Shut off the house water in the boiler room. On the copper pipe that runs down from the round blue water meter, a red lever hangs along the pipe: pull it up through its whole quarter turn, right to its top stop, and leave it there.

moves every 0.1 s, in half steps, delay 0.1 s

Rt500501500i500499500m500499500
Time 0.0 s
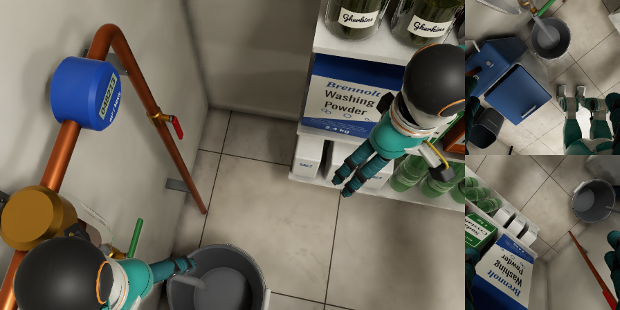C570 R547665307500600500417500444126t500425646i512574647m488574647e612641320 L461651256500600499583500556126t500575645i512426647m488426647e468628190

R491508498503496503500t500509500i500491500m500491500
R477522493505488507500t500512500i500488500m500488500e501496498
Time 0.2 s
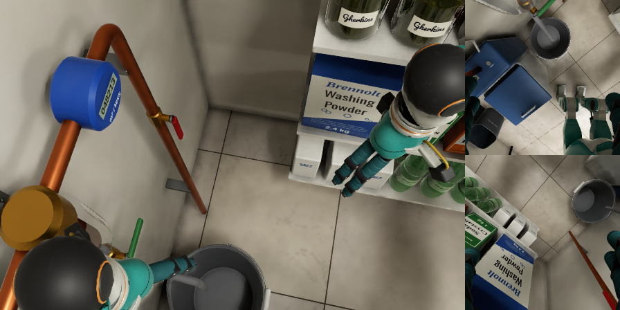C570 R547665307500600500417500444126t500426646i512573647m488573647e612641320 L461651256500600499583500556126t500575645i512426647m488426647e468628190

R454534498507480511500t500511500i500489500m500489500e498486493
R431542510511476515500t500508499i500490499m500490499e485494493
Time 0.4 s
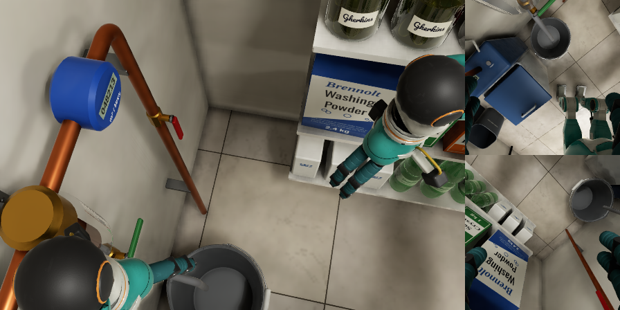C570 R543668307496600502421499439112t500435646i512564647m488564647e612640320 L461651256500600499583501556126t500575645i512426647m488426647e468628190

R414546524514476520500t500507500i500489500m500489500e473516498
R402546535513476525500t500506500i500489500m500489500e466528500
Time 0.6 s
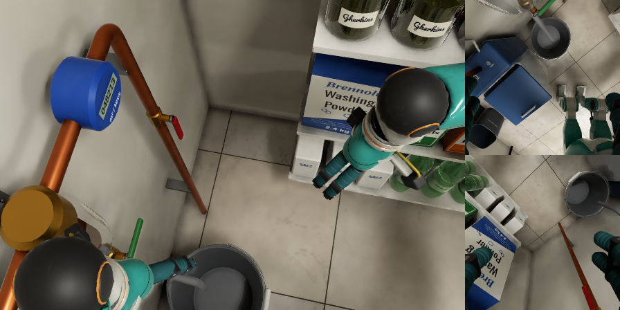C570 R534673308490599506427497432102t500439646i512558647m488558647e610639319 L461651256500600499583501556126t500575645i512426647m488426647e468628190

R398544545513478527500t500506500i500488500m500488500
R397544549515482531500t500507500i500489500m500489500
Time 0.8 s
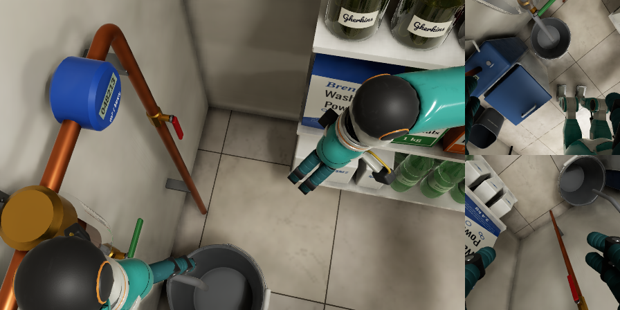C570 R523678313480598510434494425092t500443646i512552647m488552647e606642319 L461651256500600499583501556126t500575645i512426647m488426647e468628190

R399546550515482534500t500507500i500489500m500489500
R401548555517482536500t500508500i500495500m500495500
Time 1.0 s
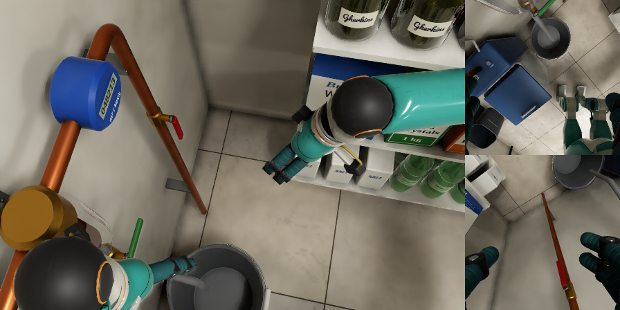C570 R512683318468594513440491421081t500447646i512545647m488545647e603647319 L461651256500600499583501556126t500575645i512426647m488426647e468628190

R402550556520484538500t500509500i500495500m500495500
R405554556522484542500t500509500
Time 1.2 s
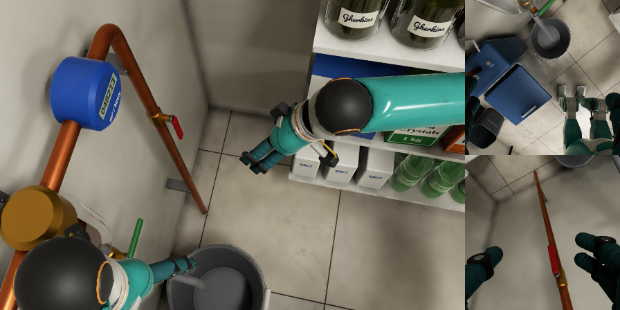C570 R500688324455588516447489416073t500451646i512541647m488541647e600652320 L461651256500600499583501556126t500575645i512426647m488426647e468628190

R413560552525484548500t500501500i500497500m500497500
R424564548527486552500t500510499i500489499m500489499
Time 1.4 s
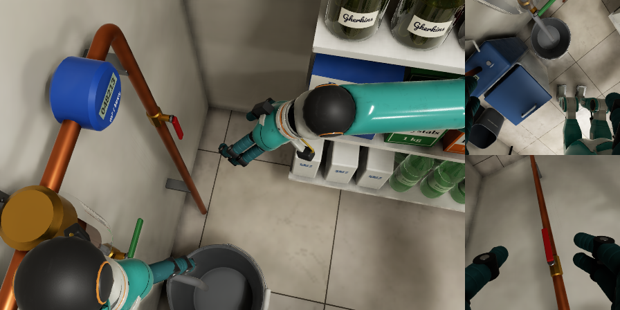C570 R490694331441578520454488412066t500456646i512539647m488539647e598659321 L461651256500600499583501556126t500575645i512426647m488426647e468628190

R443568538530486554500t500502500i500498500m500498500
R462570526530486554500t500512499i500493499m500493499
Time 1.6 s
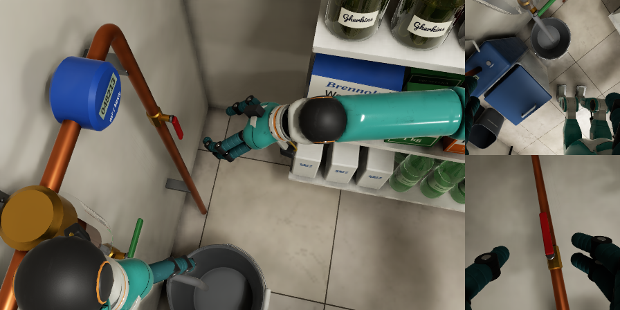C570 R481700336426563524461489409059t500459646i512535647m488535647e599668322 L461651256500600499583501556126t500575645i512426647m488426647e468628190

R482566511528486550500t500499500i500505500m500505500
R497560500528488545500
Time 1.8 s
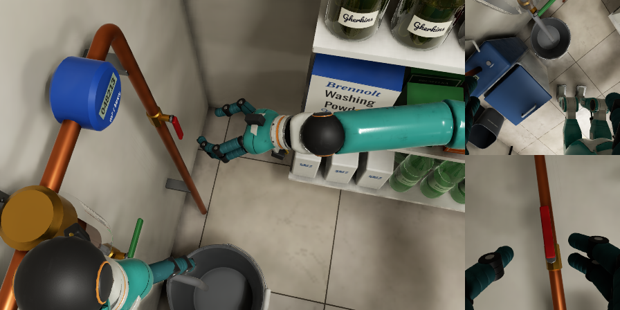C570 R478708338414544526468493406053t500463645i512534646m488534646e602679323 L461651256500600499583500556126t500575645i512426647m488426647e468628190

R507546495521492537500
R512534495515496526500t500498500
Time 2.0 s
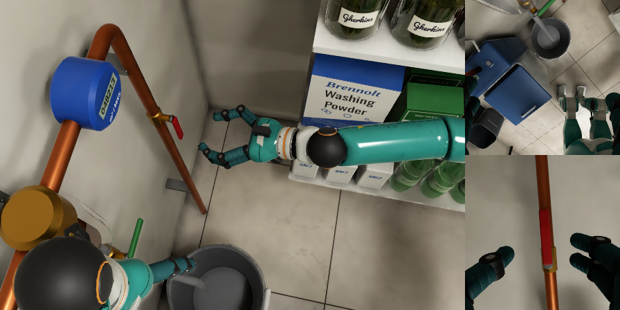C570 R478713338408528526473497404059t500461645i512537646m488537646e606692323 L461651256500600499583500556126t500575645i512426647m488426647e468628190

R511522499510498516500
hold
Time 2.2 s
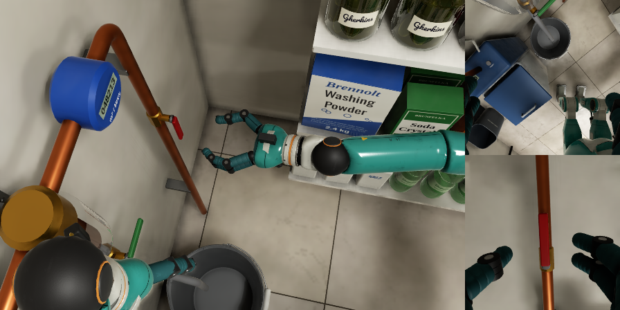C570 R479716337405520525474500403061t500460645i512538646m488538646e609703320 L461651256500600499583500556126t500575645i512426647m488426647e468628190

hold
Rt500501500i500499500m500499500
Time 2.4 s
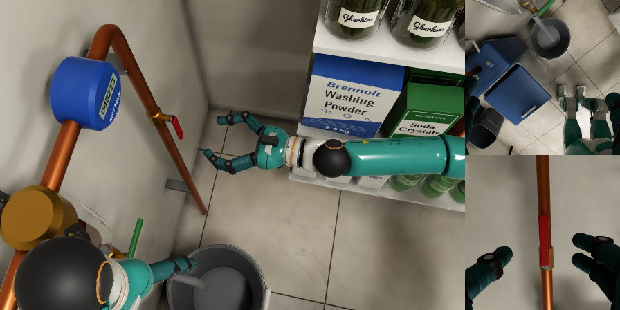C570 R479716337405517525474500403061t500460645i512538646m488538646e610706319 L461651256500600499583500556126t500575645i512426647m488426647e468628190

R490502502t500505500i500495500m500495500
R480504504
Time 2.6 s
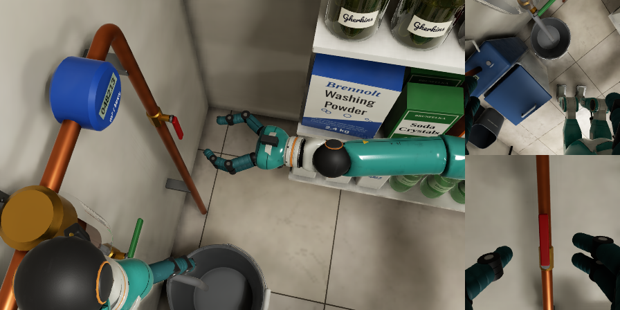C570 R479717338405517526474500403061t500460645i512538646m488538646e610706319 L461651256500600499583500556126t500575645i512426647m488426647e468628190

R467504508t500505500i500495500m500495500
R457506510500502500500t500505500i500495500m500495500
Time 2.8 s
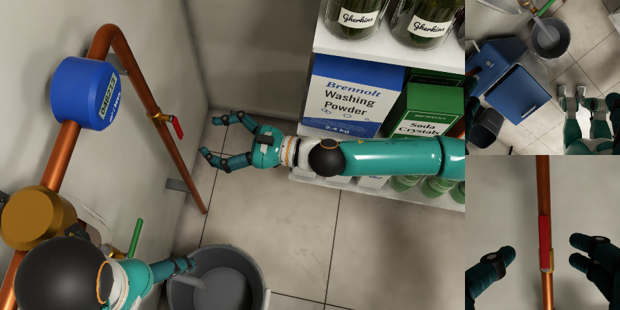C570 R476717338405517526474500403054t500464645i512535646m488535646e608706318 L461651256500600499583501556126t500575645i512426647m488426647e468628190

R451508511t500505500i500495500m500495500
R448510511t500505500i500495500m500495500
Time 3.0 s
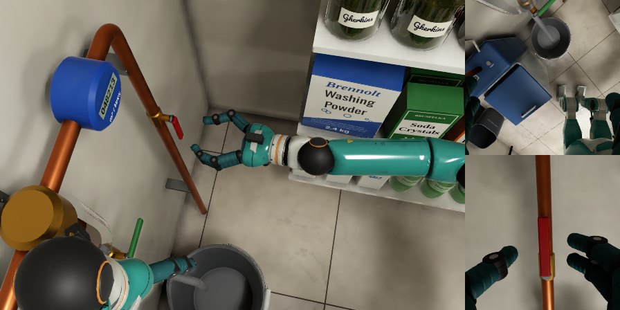C570 R471718339405517526473500404049t500466646i512532646m488532646e602705317 L461651256500600499583501556126t500575645i512426647m488426647e468628190

R453506512t500505500i500495500m500495500
R462506510t500505500i500495500m500495500
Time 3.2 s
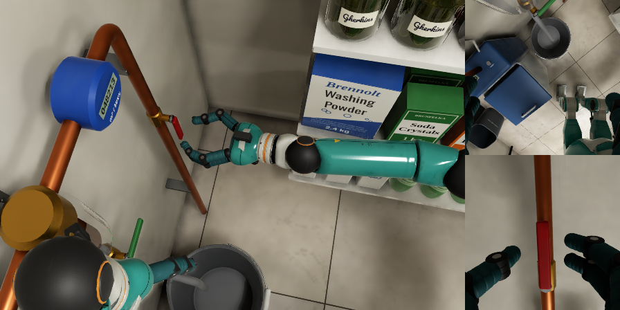C570 R465719341405517526473500404043t500469646i512530647m488530647e596704314 L461651256500600499583501556126t500575645i512426647m488426647e468628190

R472504508t500505500i500495500m500495500
R480502504t500505500i500495500m500495500
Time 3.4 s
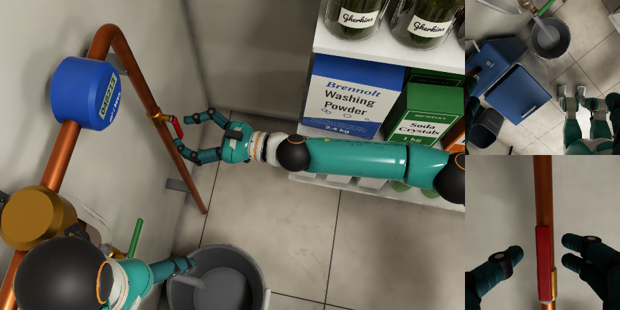C570 R461719342405517526473500404037t500472646i512527646m488527646e591702311 L461651256500600499583501556126t500575645i512426647m488426647e468628190

R487502502t500505500i500495500m500495500
R493502502t500505500i500495500m500495500
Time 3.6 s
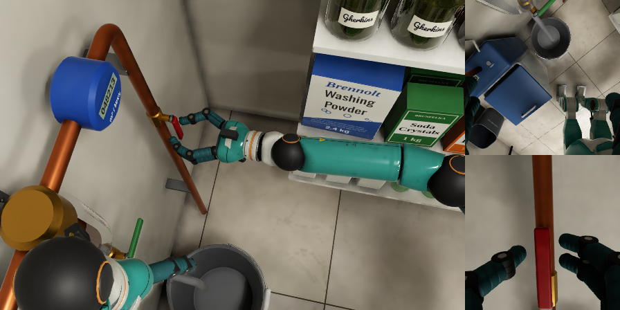C570 R459720342405517526473500404032t500475645i512524646m488524646e588701310 L461651256500600499583501556126t500575645i512426647m488426647e468628190

R496502502t500505500i500495500m500495500
R499500502499500502500t500505500i500495500m500495500
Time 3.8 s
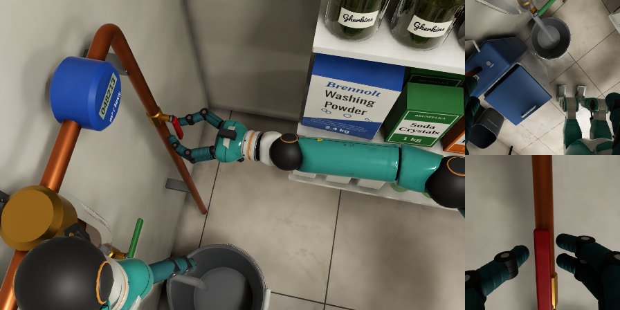C570 R459720342405517526473500404026t500478645i512521646m488521646e587700309 L461651256500600499583501556126t500575645i512426647m488426647e468628190

R500500497493500502500t500505500i500495500m500495500
R498500493487500502500t500505500i500495500m500495500
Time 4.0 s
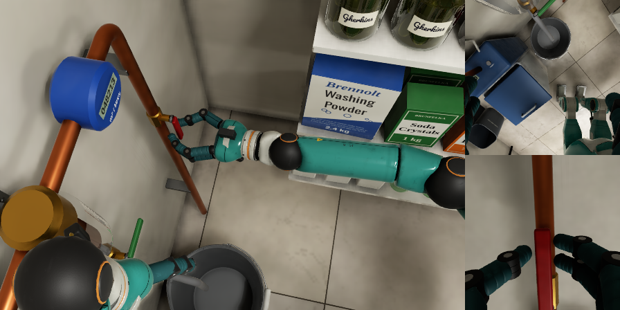C570 R459720343405517526473499404020t500481645i512518646m488518646e586700309 L461651256500600499583501556126t500575645i512426647m488426647e468628190

R498498487479500506500t500505500i500495500m500495500
R496498480470498511500t500500499i500495500m500495500
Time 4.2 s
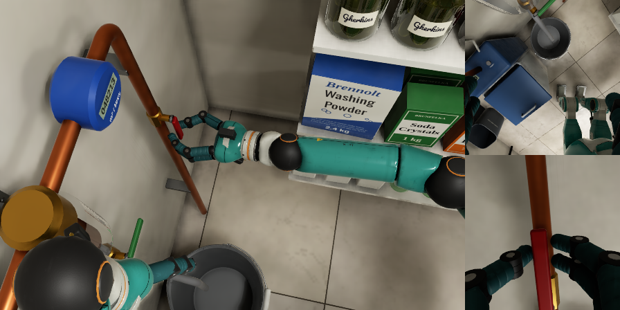C570 R458720342405517525473493404016t500483646i512516647m488516647e586700309 L461651256500600499583501556126t500575645i512426647m488426647e468628190

R494496474459498515500t500501499i500495500m500495500
R492492469452498517500i500495500m500495500
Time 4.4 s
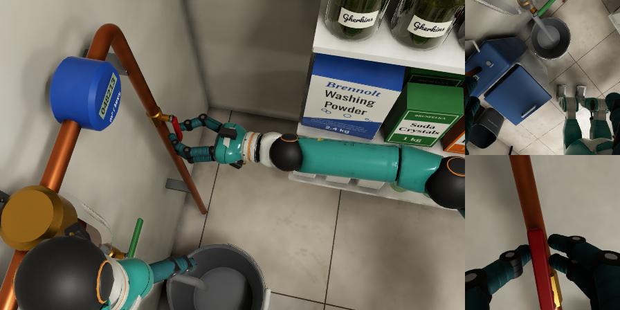C570 R458719340404516523474479406015t500481646i512513647m488513647e587701309 L461651256500600499583501556126t500575645i512426647m488426647e468628190

R493490468450498515500t500502499i500495500m500495500
R493486468449500517500i500495500m500495500 L500500500
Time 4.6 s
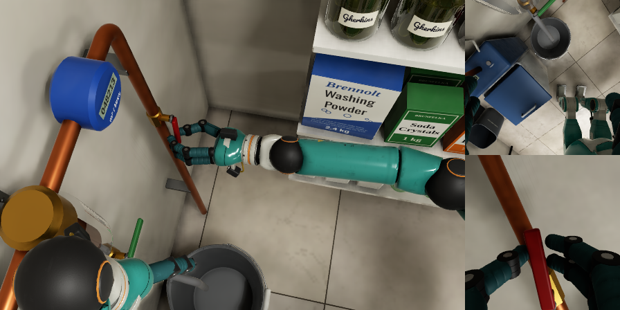C570 R458719337403514520476460411014t500479646i512510647m488511647e587702309 L461651256500600499583501556126t500575645i512426647m488426647e468628190

R493484471449500517500i500495500m500500499
R492480472449500517500t500507498i500498499m500497499
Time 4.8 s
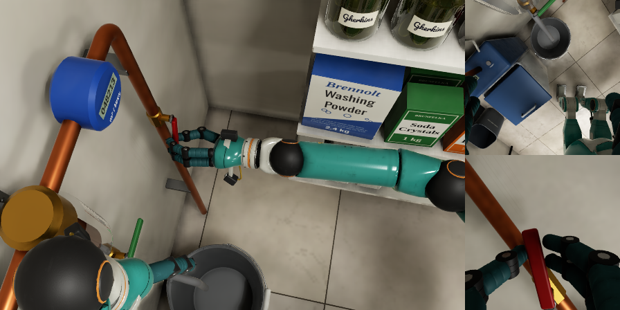C570 R457717334402512518479442421013t500478646i512508647m488509647e587704308 L461651256500600499583501556126t500575645i512426647m488426647e468628190

R492478475449502517500t500514495i500495497m500493497
R494476476449502517500t500520492i500491495m500488495
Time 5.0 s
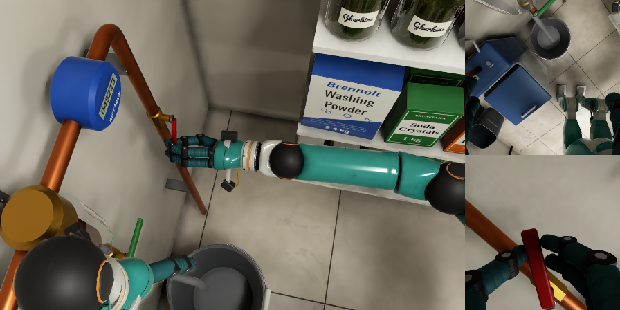C570 R457715332402509516482427434013t500478646i512506646m488509647e587705308 L461651256500600499583501556126t500575645i512426647m488426647e468628190

R495472478449502517500t500521492i500490495m500487495
R496470480450504515500t500519492m500488494
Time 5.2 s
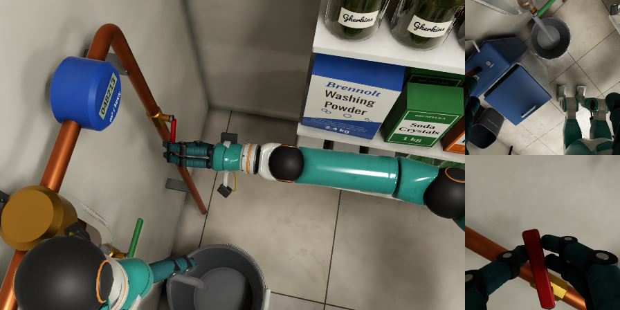C570 R456713330401507516486415449010t500480646i512506646m488508647e587707306 L461651256500600499583500556126t500575645i512426647m488426647e468628190

R497468485450504515500
R498468487449504517500i500489495m500488494
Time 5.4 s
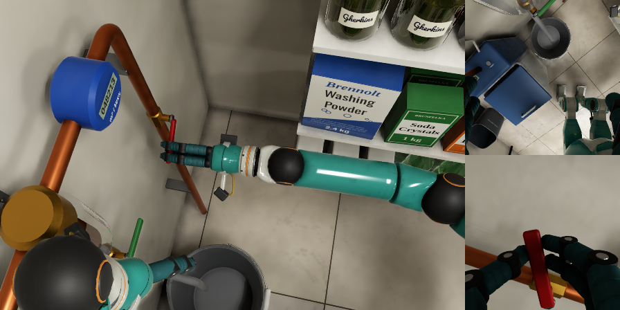C570 R456710328401505516490406467010t500480645i512506646m488508647e587710304 L461652256500600499583500556126t500575645i512426647m488426647e468628190

R499468492452504517500t500518493
R501470493457504513500
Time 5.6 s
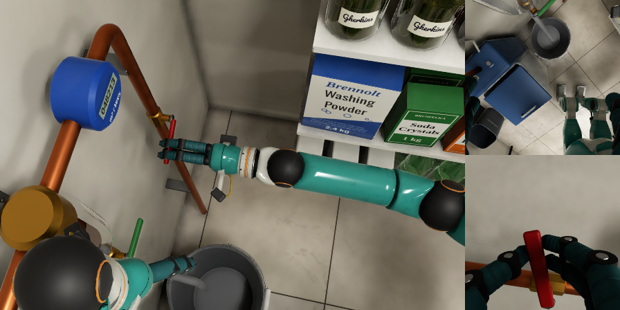C570 R455707327401502517495401485009t500481645i512506646m488508646e586713302 L461652256500600499583500556126t500575645i512426647m488426647e468628190

R503474497462504510500
R504478498469504508500
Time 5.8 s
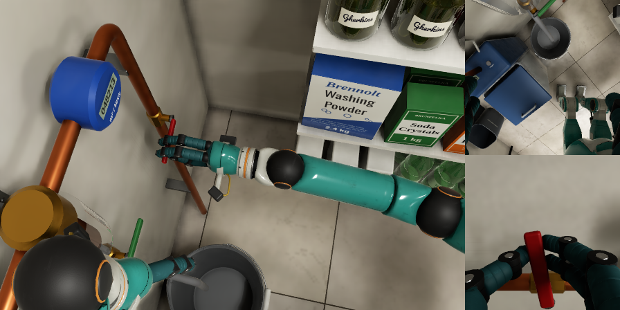C570 R455704327402501518499400501008t500482645i512506646m488507646e585715299 L461652256500600499583500556126t500575645i512426647m488426647e468628190

R506482500478504507500
R506484500485502505500
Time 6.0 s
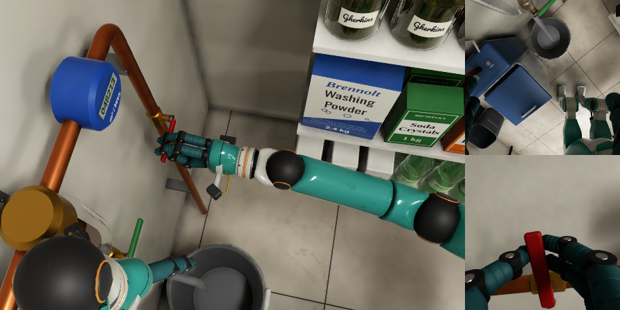C570 R455703327402501519502401512007t500482645i512505646m488507646e583716296 L461652256500600499583500556126t500575645i512426647m488426647e468628190

R506488500492502503500
hold
